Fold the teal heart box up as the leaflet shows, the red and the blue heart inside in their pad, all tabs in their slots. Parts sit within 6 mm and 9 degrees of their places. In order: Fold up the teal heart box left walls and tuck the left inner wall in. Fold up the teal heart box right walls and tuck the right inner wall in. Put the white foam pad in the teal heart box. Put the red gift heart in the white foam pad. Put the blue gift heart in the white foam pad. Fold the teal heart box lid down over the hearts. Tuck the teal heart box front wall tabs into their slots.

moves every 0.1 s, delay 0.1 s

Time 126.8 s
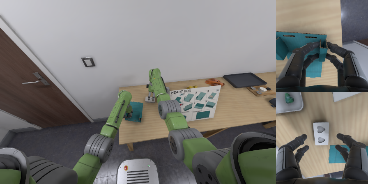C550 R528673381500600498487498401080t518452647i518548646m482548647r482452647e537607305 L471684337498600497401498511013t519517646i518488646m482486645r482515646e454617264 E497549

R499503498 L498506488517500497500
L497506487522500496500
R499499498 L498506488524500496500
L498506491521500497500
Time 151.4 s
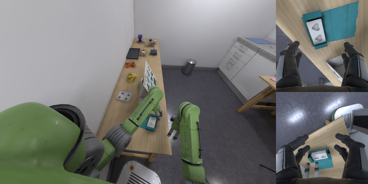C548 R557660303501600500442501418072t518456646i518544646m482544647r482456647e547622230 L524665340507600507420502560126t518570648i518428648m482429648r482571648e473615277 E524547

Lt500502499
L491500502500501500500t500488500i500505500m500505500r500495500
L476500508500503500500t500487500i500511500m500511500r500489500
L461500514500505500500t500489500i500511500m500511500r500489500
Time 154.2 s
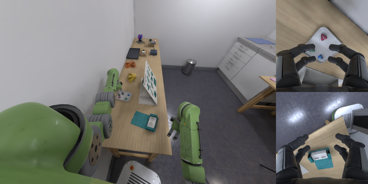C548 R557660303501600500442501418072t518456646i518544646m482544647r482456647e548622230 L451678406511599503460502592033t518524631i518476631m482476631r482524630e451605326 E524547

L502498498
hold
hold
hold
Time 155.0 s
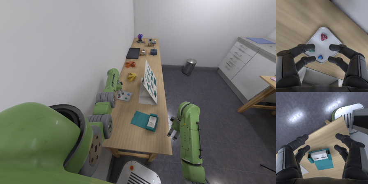C548 R557660303501600500442501418072t518456646i518544646m482544647r482456647e548622230 L451678406511599503460502592033t518524631i518476631m482476631r482524630e451606326 E524547

R500519499e500520501 L501518499e500519501
R500513498e500513501 L501512499e500512500
R501505498
hold
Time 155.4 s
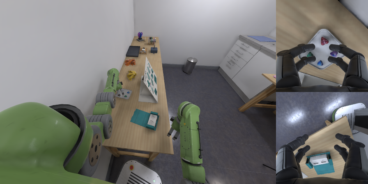C548 R557660302501600500442501418072t518456646i518544646m482544647r482456647e548622230 L451678406511599503460502592033t518524631i518476631m482476631r482524630e451606325 E524547

hold
L500499498
R500500499
L500501499501501500500
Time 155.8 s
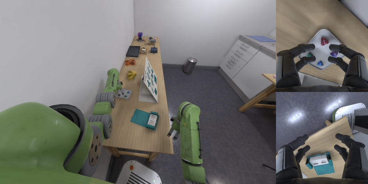C548 R557660303501600500442501418072t518456646i518544646m482544647r482456647e548622230 L451678406511599503460502592033t518524631i518476631m482476631r482524630e451606326 E524547

L499506502501504500500
L497510503500506500500
L497509502500505500500
L499508500501503500500
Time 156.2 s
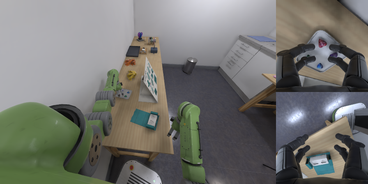C548 R557660303501600500442501418072t518456646i518544646m482544647r482456647e548622230 L450681408511599502466502594033t518524631i518475631m482476631r482524630e450605328 E524547

L500507500
L500506499
hold
hold
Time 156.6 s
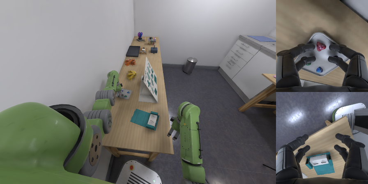C548 R557660302501600500442501418072t518456646i518544646m482544647r482456647e548622230 L450684408511599503467501595033t518524630i518475631m482476631r482524630e450604329 E524547

hold
L501500498
L501501498t500498500i500501500m500501500r500499500
Lt500494500i500505500m500505500r500495500
L501501498
Li500505500m500505500r500495500
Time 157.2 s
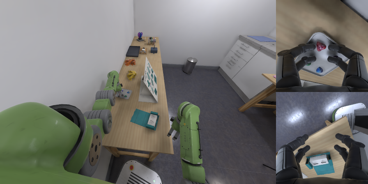C548 R557660303501600500442501418072t518456646i518544646m482544647r482456647e548622230 L450684408511599503467501595027t518520630i518478631m482478631r482522630e450605329 E524547

L501501498i500505500m500505500r500495500
L501502497t500498500i500505500m500505500r500495500
Lt500498500i500505500m500505500r500495500
Lt500502500i500505500m500505500r500495500
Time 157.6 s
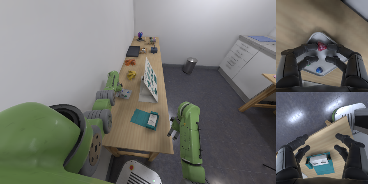C548 R557660303501600500442501418072t518456646i518544646m482544647r482456647e548622230 L450684408511599503467501594020t518518630i518483631m482484631r482516630e450605329 E524547

Lt500502500i500499500m500505500r500495500
Li500499500m500505500r500495500
Lm500505500r500495500
L500502498500500500500m500505500r500495500
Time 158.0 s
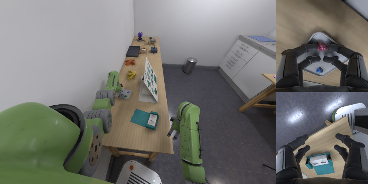C548 R557660303501600500442501418072t518456646i518544646m482544647r482456647e548622230 L450685408511599503467501594021t518520631i518483630m482490631r482510631e450604329 E524547

Lm500505500r500495500
Lt500497500i500502500m500501499r500499499
Lt500494499i500505499m500503498r500497498
hold
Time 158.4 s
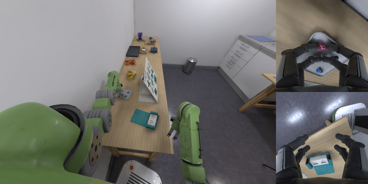C548 R557660303501600500442501418072t518456646i518544646m482544647r482456647e548622230 L450685408511599502467501594020t518519631i518483630m482493631r482507631e450604330 E524547

Lm500504498
Li500505498
L501503498
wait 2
L500500498
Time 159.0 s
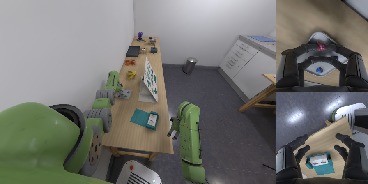C548 R557660303501600500442501418072t518456646i518544646m482544647r482456647e548622230 L450685408511599502467501594018t518517631i518483631m482494630r482507630e450604330 E524547

L501498498
L501495498
L501490498m500502499
L500485498
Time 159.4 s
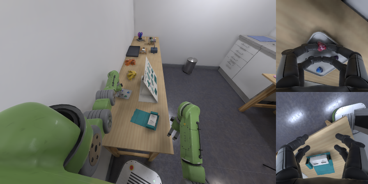C548 R557660302501600500442501418072t518456646i518544646m482544647r482456647e548622230 L450684408511599502467501594018t518517631i518483631m482494630r482507630e450604328 E524547

L500482498
L502479495500498500500
L504478491499496500500
L509482484499491501500
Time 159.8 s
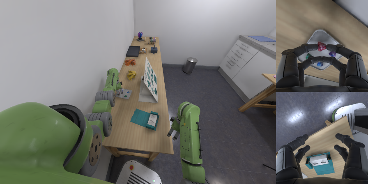C548 R557660302501600500442501418072t518456646i518544646m482544647r482456647e548622230 L450677407511599503466501594018t518517631i518483631m482494630r482507630e451604327 E524547

L514487476499486501500
L517492471498484501500
L517494471498483501500
L517497471498482501500m500503498
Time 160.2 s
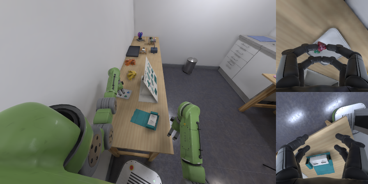C548 R557660302501600500442501418072t518456646i518544646m482544647r482456647e548622230 L455671398509600504449501586018t518517631i518483631m482494630r482507630e454609317 E524547

L517498470498482501500
L517497470497482501500
L517497471497482501500
L518497472498482501500
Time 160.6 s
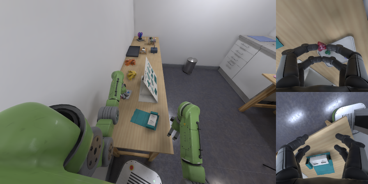C548 R557660303501600500442501418072t518456646i518544646m482544647r482456647e548622230 L462670386506600504428501570018t518517631i518483631m482494630r482507630e458613305 E524547

L519498472498483501500
L520498472498483501500
L521497473498482501500
L521498473497482501500
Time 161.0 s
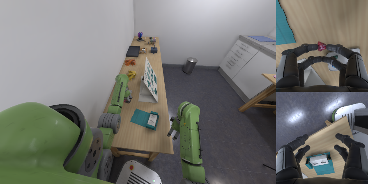C548 R557660303501600500442501418072t518456646i518544646m482544647r482456647e548622230 L469668374503600504412501548018t518517631i518483631m482494630r482507630e461614294 E524547

L523498474497482501500
L524498474498482501500
L524499474498482501500e505500485
L525499474498483500500e505502488
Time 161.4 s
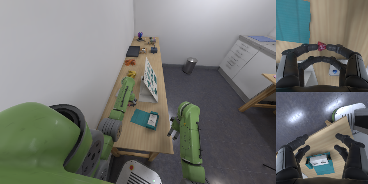C548 R557660303501600500442501418072t518456646i518544646m482544647r482456647e548622230 L479667362500600502403500523018t518517631i518483631m482494630r482507630e463613286 E524547

L526499476498483500500e506503490
L526499477498482501500e506504492
L527499477498482501500e507504494
L528498477498482501500e507501494
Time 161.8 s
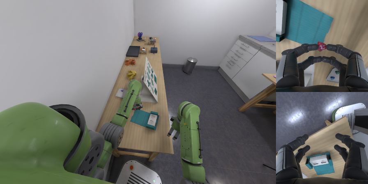C548 R557659303501600500442501418072t518456646i518544646m482544647r482456647e548622231 L490666351499600500400499496018t518517631i518483631m482494630r482507630e465614281 E524547

Re500499500 L528499477498482501500e507501495
L528499477498483501500e507499496
L528499477498483501500e507498497
L528498478498483501500e507497497
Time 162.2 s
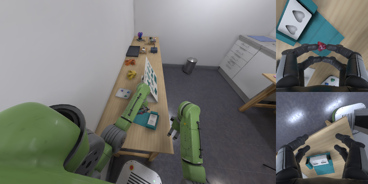C548 R557659303501600500442501418072t518456646i518544646m482544647r482456647e547621230 L502666341497600498405496470018t518517631i518483631m482494630r482507630e468614278 E524547

L527499478498483500500e507498498
L525501480498485500500e507500498
L520505484499487501500e506501499
L514510489499492500500e504504499
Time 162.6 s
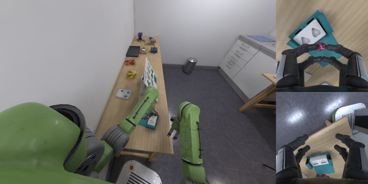C548 R557660303501600500442501418072t518456646i518544646m482544647r482456647e547622230 L514666332496600494415494448018t518517631i518483631m482494630r482507630e471614276 E524547

L508514494
L504513498500499499500
L502509499
L500505499
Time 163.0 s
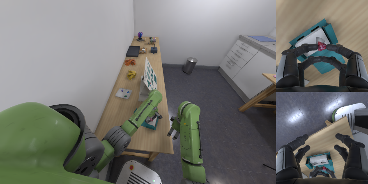C548 R557659303501600500442501418072t518456646i518544646m482544647r482456647e547621230 L518671329496600493419493441018t518517631i518483631m482494630r482507630e472616276 E524547

L499501499
hold
Li500504499
hold
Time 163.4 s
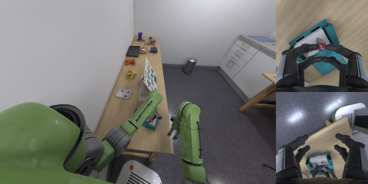C548 R557659303501600500442501418072t518456646i518544646m482544647r482456647e547621230 L518672328497600493419494441018t518517631i518483631m482494630r482507630e472617276 E524547

hold
hold
L499500500
hold
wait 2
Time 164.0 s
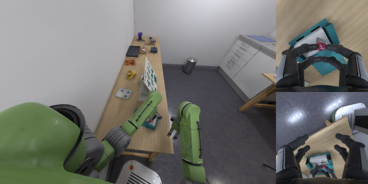C548 R557659303501600500442501418072t518456646i518544646m482544647r482456647e547621230 L518673329497600493419494441018t518517631i518483631m482494630r482507630e472617276 E524547

L499504499500498501500
L499509499500497501500
L500509498
L501507498500499500500
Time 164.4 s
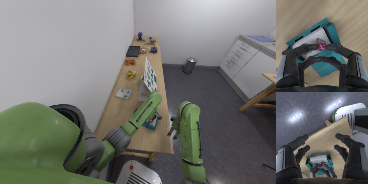C548 R557659303501600500442501418072t518456646i518544646m482544647r482456647e547621230 L518675329496600493421493439018t518517631i518483631m482494630r482507630e472617276 E524547

L501506499
L500504499
L500501499
hold
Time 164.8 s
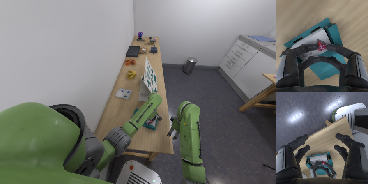C548 R557659303501600500442501418072t518456646i518544646m482544647r482456647e547621230 L519677328496600493421492439018t518517631i518483631m482494630r482507630e472618276 E524547

hold
hold
L500500499t500498499m500502499r500498499
Lt500499500i500501500m500501500r500499500
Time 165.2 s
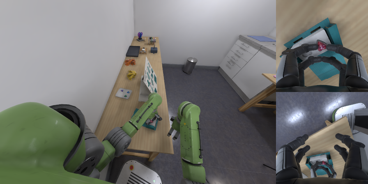C548 R557659303501600500442501418072t518456646i518544646m482544647r482456647e547621230 L519677328496600493421493439018t518517631i518483631m482494630r482507630e472619276 E524547

Lt500501500i500499500m500499500r500501500
Lt500502500i500498500m500499500
Lt500505500i500495500m500491500r500509500
Lt500506500i500492500m500486500r500514500
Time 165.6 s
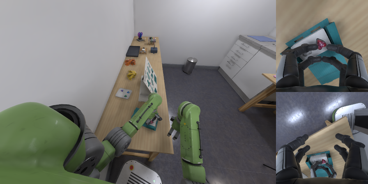C548 R557659303501600500442501418072t518456646i518544646m482544647r482456647e547621230 L519678328496600493421493439020t518518631i518482631m482493631r482508630e472619276 E524547

Lt500503499i500495499
Li500499499m500492500
Lt500499500
Li500502500
